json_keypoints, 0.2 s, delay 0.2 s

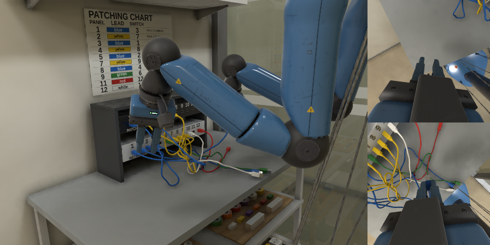R 445 -58 174, 30 -23 -93, -62 -79 0, 14. L 387 342 220, 39 -7 -92, -57 -81 -17, 24. Base. Camera -140 761 437, 67 -70 -24, -73 -69 -4
{"right": {"points": [409.2, -30.5, 285.3, 455.4, -45.0, 174.1, 434.6, -71.5, 174.1]}, "left": {"points": [340.4, 350.4, 330.1, 374.2, 324.0, 215.9, 399.0, 359.2, 223.5]}, "base": [0.0, 0.0, 0.000]}

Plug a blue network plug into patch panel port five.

{"right": {"points": [458.2, 23.0, 332.2, 507.7, 22.5, 222.5, 503.4, 2.9, 222.5]}, "left": {"points": [340.3, 350.5, 330.0, 374.2, 324.0, 215.9, 399.0, 359.3, 223.4]}, "base": [0.1, 0.0, 0.000]}
